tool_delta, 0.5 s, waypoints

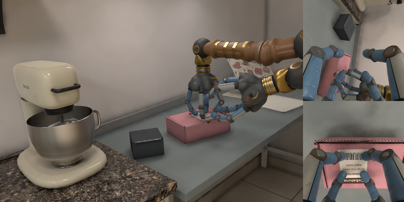R 203 397 1144, 0 100 1, -94 -1 33, 57, tips 0 -38 179, 38 0 179, 0 38 179, -39 -1 179. L 202 290 923, -80 38 47, -59 -64 -49, 70, tips 0 45 179, 45 0 179, 0 -45 179, -45 0 179. Base. Camera 1351, -2 27 96, 100 8 0

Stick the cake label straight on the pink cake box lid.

R500500492500501500496t500503499i497500499m500499499r503500499 L500500500500500500501t500500500i499500500m500500500r500500500 B500500500
